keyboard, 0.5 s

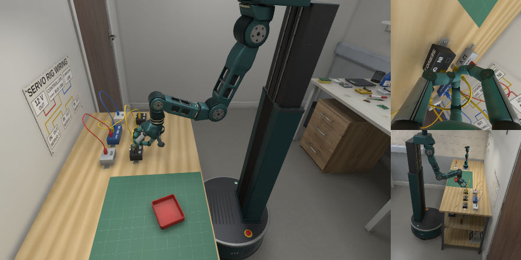R -235 618 745, -67 73 -9, -73 -68 -11, 5, tips 0 3 142, 13 7 151, -13 7 151. Base. Camera 701, 3 57 82, 100 -6 0

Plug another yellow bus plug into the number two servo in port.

> d2 f16 i1 e1 l1 z23
